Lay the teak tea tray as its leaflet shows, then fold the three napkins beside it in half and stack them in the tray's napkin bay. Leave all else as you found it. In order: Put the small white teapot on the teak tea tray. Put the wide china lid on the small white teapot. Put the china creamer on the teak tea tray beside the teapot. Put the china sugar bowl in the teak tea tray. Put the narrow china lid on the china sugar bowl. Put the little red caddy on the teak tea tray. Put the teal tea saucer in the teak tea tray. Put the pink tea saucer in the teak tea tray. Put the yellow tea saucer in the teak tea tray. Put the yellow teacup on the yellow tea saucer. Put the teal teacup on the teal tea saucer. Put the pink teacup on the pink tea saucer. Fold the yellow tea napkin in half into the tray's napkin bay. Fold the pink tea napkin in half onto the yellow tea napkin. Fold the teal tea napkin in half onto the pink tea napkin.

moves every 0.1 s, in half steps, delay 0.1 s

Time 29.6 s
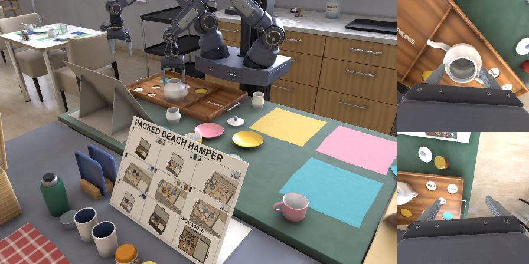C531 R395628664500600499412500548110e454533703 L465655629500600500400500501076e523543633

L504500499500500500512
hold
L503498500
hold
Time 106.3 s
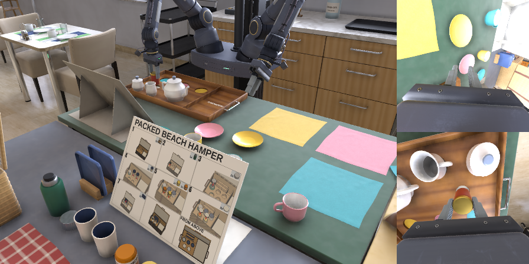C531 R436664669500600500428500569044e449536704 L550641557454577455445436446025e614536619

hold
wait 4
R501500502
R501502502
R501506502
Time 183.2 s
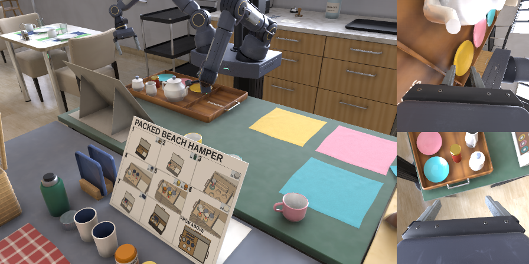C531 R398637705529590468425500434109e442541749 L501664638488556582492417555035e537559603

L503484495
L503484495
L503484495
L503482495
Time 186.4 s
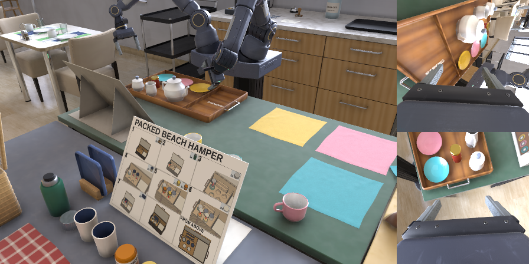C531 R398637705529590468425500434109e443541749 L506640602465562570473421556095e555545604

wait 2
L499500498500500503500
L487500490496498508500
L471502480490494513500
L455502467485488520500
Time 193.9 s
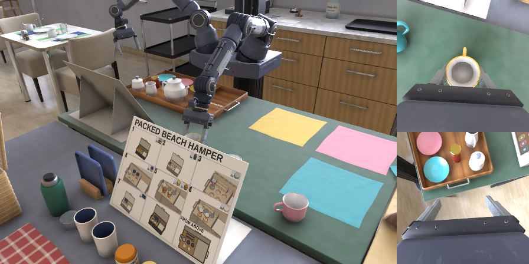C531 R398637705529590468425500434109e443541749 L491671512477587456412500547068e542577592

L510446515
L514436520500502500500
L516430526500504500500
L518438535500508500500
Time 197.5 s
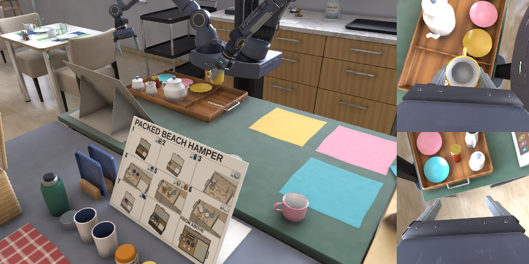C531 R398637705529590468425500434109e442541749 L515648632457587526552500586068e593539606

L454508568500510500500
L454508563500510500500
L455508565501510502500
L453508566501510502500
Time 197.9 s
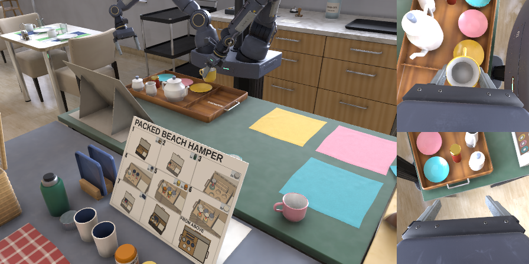C531 R398637705529590468425500434109e442541749 L505650645459586529558499582068e573537607

L455512562500510500500
L463522553500508500500
L473534537500506500500
L486544521
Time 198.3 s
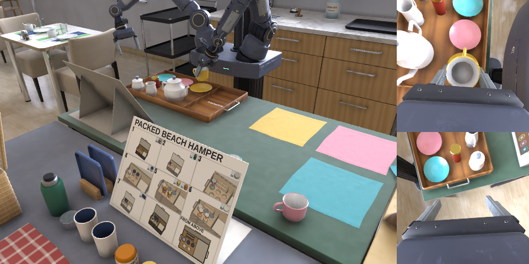C531 R398637705529590468425500434109e443541749 L498655655461587531562499578068e554538612

L496546508
L501540502
L503530500
L504516499
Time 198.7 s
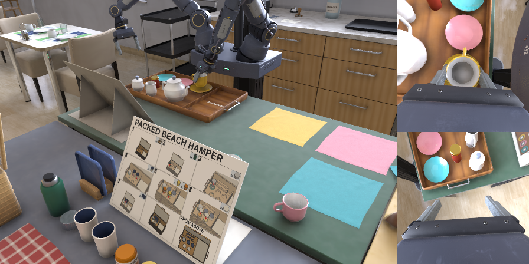C531 R398637705529590468425500434109e443541749 L497664656461587532562499578068e543542613

hold
hold
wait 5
L501500502
L501502502
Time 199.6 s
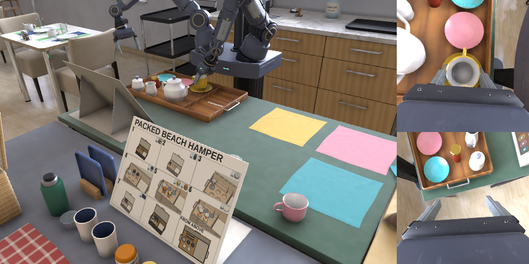C531 R398637705529590468425500434109e442541749 L497665656461587532562499578068e542543613

L503504500
L503506500
L503508500
L503506500
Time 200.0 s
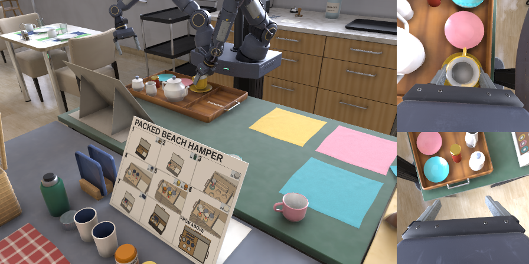C531 R398637705529590468425500434109e442541749 L497666656461587532562499578068e541544613

L503506500
L503506500
L503506500
L503506500
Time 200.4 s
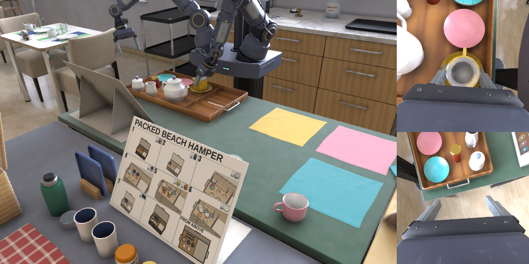C531 R398637705529590468425500434109e443541749 L497668656461587532562499578068e539545613

L503506500
L503506500
L503506500
L503498500
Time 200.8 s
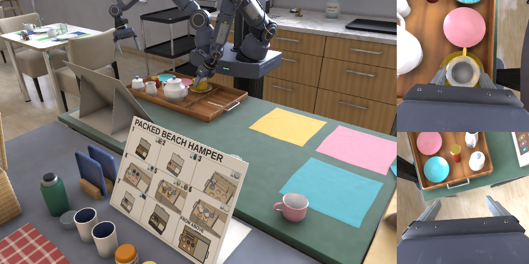C531 R398637705529590468425500434109e442541749 L497669656461587531562500578068e538546613

hold
hold
hold
hold
hold
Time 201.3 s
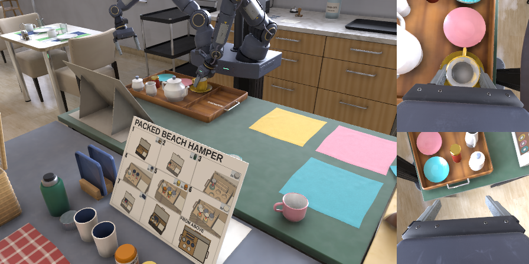C531 R398637705529590468425500434109e443541749 L497669656461587532562499578068e538546613

L503500500501500502514
L503500500501500502509
hold
hold
hold
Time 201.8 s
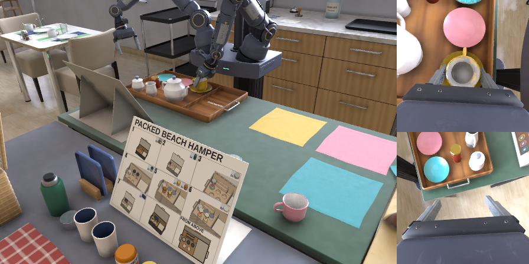C531 R398637705529590468425500434109e443541749 L497669656461586532562499578077e539546612

hold
L503498500500500500511
hold
hold
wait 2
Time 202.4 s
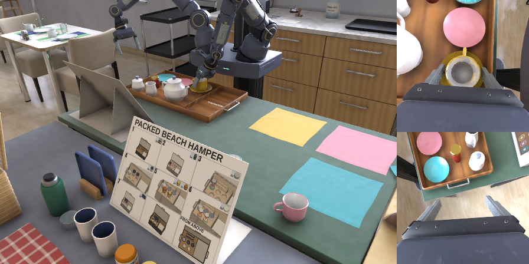C531 R398637705529590468425500434109e442541749 L497669656461586532562499578088e539546612

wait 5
R508496491501504502500 L503488497
R512494480503510500500 L506476495
R518492468504514502500 L514462491
R523490458507520502500 L515450490
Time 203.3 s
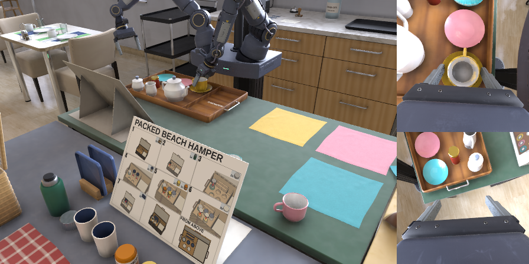C531 R400636701526591468421501439109e444539747 L498664655461586532562499578088e544543611

R528488446508524504500 L519438485
R532486435508530504497 L520430476
R534486431508532504507 L519434466499498498500
R534486434510532502500 L516446456497494497500
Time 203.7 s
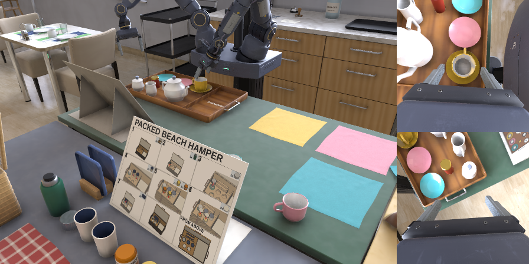C531 R406634689518593469410503456109e449534742 L501651650461587531562499579088e565538608

R532486435510530502500 L512462444498486494500
R531486434510530502507 L510474433497480490504
R533486432509532505500 L508484421496478488500
R536486433509532505506 L509488416494478489500
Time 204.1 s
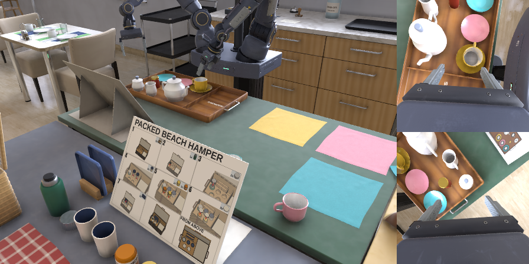C531 R412632675509596473403503477106e452530736 L503645636463590524552498586089e577535609

R536486433510532502500 L509492413494476489500
R534486434510532502500 L509492413496476488500
R534488434510532502500 L508492411496476488500
R536488433510532502500 L508490411494476489500
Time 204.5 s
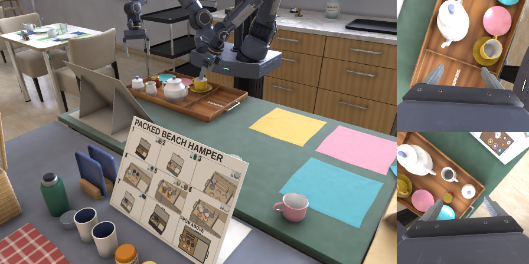C531 R420629659501598479400501502102e454528728 L505643616468594515534497594092e581535610

R533490432510532502500 L509490413494478489500
R534492431508532501496 L509490413494478489500
R534496431507532499500 L508492414496476488500
R533500430506532498495 L506492415496476488500
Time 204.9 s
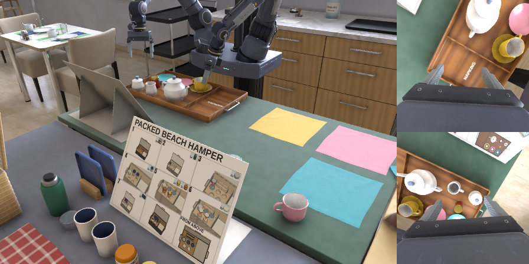C531 R426628644496599486403500525097e454529717 L507641597474596507518498598092e581535609

R533502427507532497500 L505494414494476489500
R535502425506530495500 L500498415494478489500
R535502428506530495500 L496502419497478490500
R535502428506530498500 L491504419500476490500
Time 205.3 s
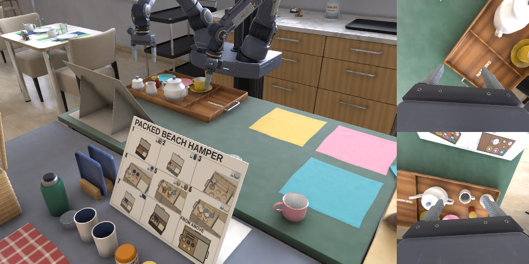C531 R432628631497600491410501544097e455532702 L506641582480598501504500600092e576537606

R535502428506530498500 L487510420501476489500
R535504428506530495496 L481512420501476489500
R533506427506532495500 L479514420501476492500
R533506430506530498495 L478514422501476492500
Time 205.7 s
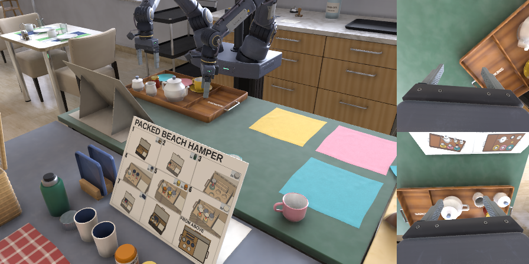C531 R440630613499600497424501565097e458538687 L502644562488599500484498599092e568545600

R534512434506530498505 L481516423500476490500
R531522436505528496500 L481514423500476490500
R529534440503526497500 L480514421501476492500
R527540445500524500500 L480514424501476492500
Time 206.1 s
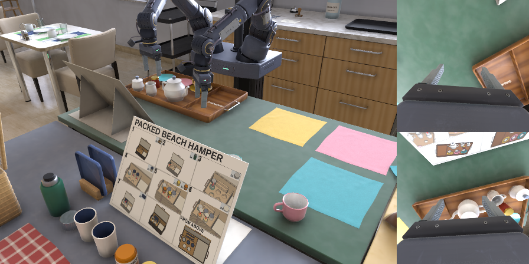C531 R445634601500600501437499577092e462547673 L498647548494600499469499595092e557556595

R530550445498524501500 L481514433501478492500
R527554450498522501500 L485510443499484493500
R523550458498518501500 L489506458499488496500
R519540466497516500500 L493504472499490496500
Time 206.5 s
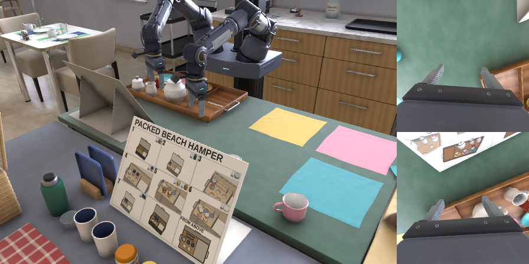C531 R451645590500600501449499586092e466557662 L495650535500600500458500591092e547570592

R514530476499512498500 L497500487
R510522484500508500500
R507512492 L500498503
hold
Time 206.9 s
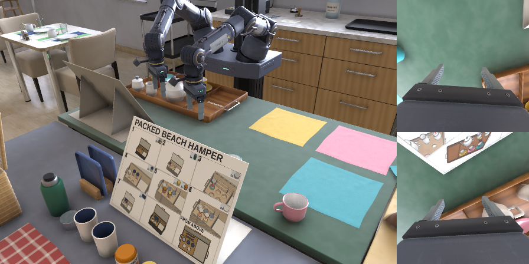C531 R453650586500600501455499589092e468563658 L495650533501600500455501589092e545574592

hold
hold
R500498503
hold
R498498504 L499496506
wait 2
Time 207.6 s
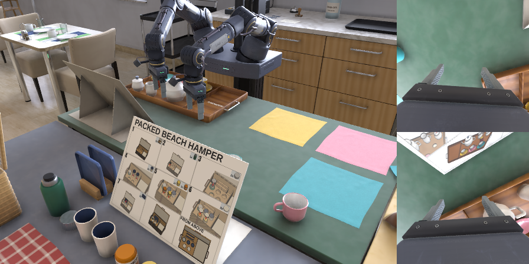C531 R453650586500600501455499589092e468563658 L494650534501600500455501590092e545573592

hold
B500501500
B500507500
B501518500
B501532500
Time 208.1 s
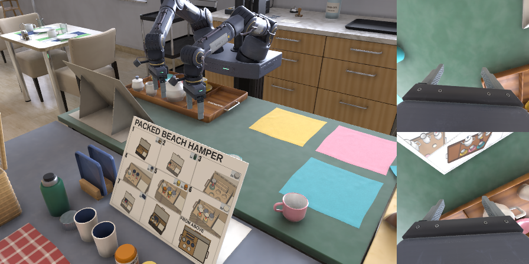C531 R455650585500600500455500589092e470563656 L496650532501600499455501590092e547573590

R506498498 B501544500
B501554500
B502561500
B502565499
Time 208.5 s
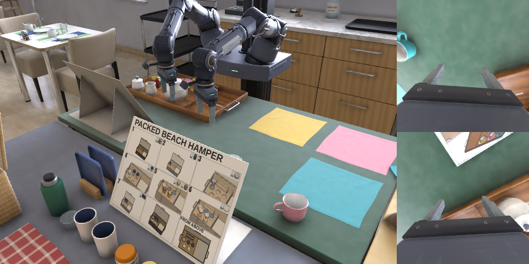C531 R469650573500600500455500589092e486563643 L510650521501600500455501589092e563573576

B502567500
B502565500
B502560500
B502552500
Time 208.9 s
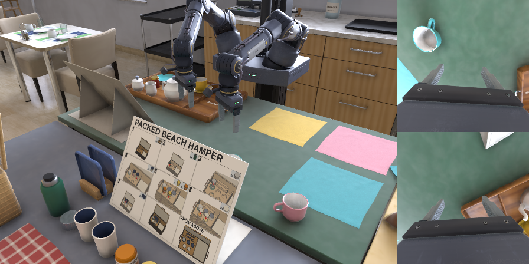C531 R492650553500600501455499589092e506563626 L533650501501600500456500590092e583573559

B501541500
B501529500
B500515500
B502508500
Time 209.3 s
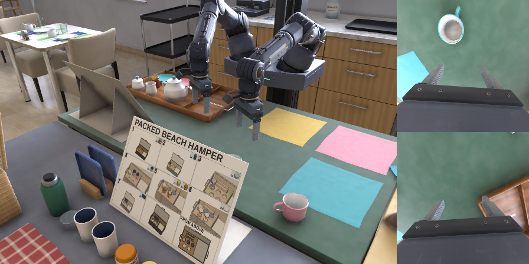C531 R501650545500600501455499589092e516563617 L542650493501600500456500590092e593573551

B506510500
B512520500
B519531500
B525541500
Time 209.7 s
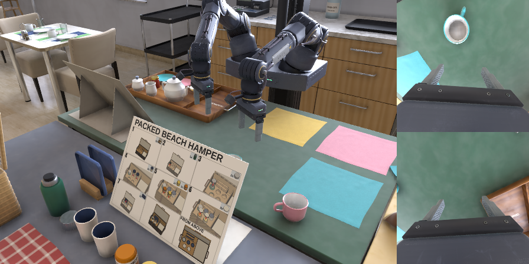C531 R504650538500600500455500589092e519563609 L545650485501600499456501590092e596574542

B529548500
B532554499
B534557499
L503498503 B535559500
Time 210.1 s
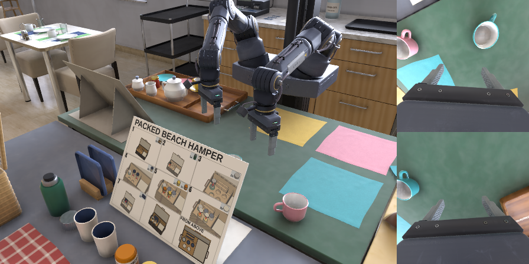C531 R511650517500600501455499589092e528563586 L553650465501600500456501590092e604574519

B535559500
B534555500
B531550500
B526544500
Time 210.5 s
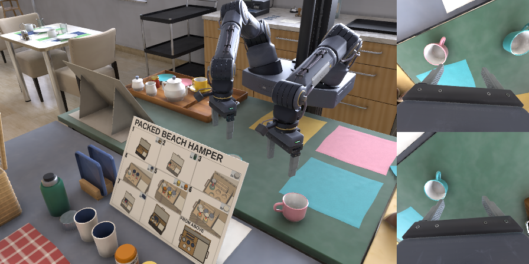C531 R522650488500600501455499589092e537563560 L563650436501600500456500590092e614573494

B521537500
B517528500
B511517500
hold
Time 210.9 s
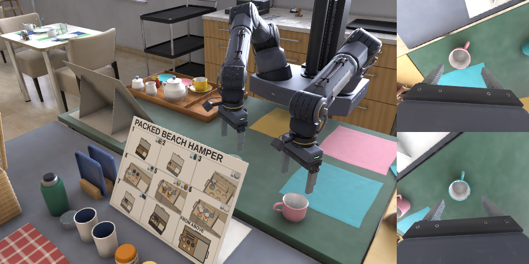C531 R527650475500600501455499589092e542563547 L568650422501600500456500590092e619573481

hold
hold
hold
hold
